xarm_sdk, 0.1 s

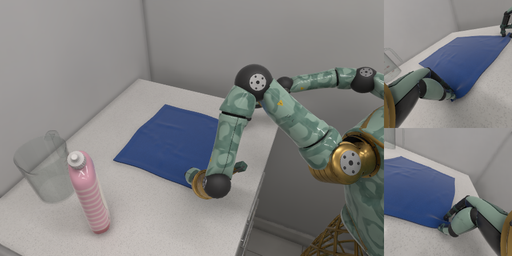R 455 184 14, -18 34 -92, 88 48 0, 5, tips 13 27 104, 13 52 106, 5 37 62. L 255 398 17, 16 -32 -93, -89 -45 0, 0, tips 13 -35 105, 13 -47 106, 6 -38 53. Camera -196 599 632, 72 -27 -64, -36 -93 -1
right.set_servo_cartesian([455.2, 184.1, 14.1, 179.9, -22.6, 118.8])
right.set_gripper_position(51)
right.move_thumb(13.0, 27.0, 104.5)
right.move_index(13.0, 52.1, 105.5)
right.move_middle(5.5, 36.9, 62.4)
left.set_servo_cartesian([254.9, 397.5, 17.3, 179.9, -21.3, -63.0])
left.set_gripper_position(0)
left.move_thumb(12.9, -35.5, 105.5)
left.move_index(13.3, -46.9, 106.4)
left.move_middle(5.5, -38.0, 52.7)

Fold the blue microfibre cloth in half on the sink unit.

right.set_servo_cartesian([455.2, 183.9, 13.0, 180.0, -22.6, 118.7])
right.set_gripper_position(0)
right.move_thumb(13.0, 31.0, 104.5)
right.move_index(14.0, 46.1, 105.5)
right.move_middle(5.7, 36.9, 62.6)
left.set_servo_cartesian([255.0, 397.6, 17.2, 179.9, -21.3, -63.0])
left.move_thumb(19.8, -79.9, 75.8)
left.move_index(24.3, -3.1, 73.5)
left.move_middle(5.5, -38.0, 52.6)
